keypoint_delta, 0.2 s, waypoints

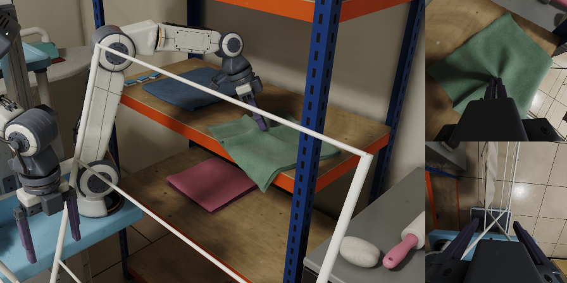R -297 602 678, 0 100 0, -72 0 -69, 80. L 144 570 1137, 42 91 -6, -14 0 -99, 4. Camera 717, 1 48 88, 100 -1 0

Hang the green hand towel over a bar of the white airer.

R500500500 L465469482530482492530482501
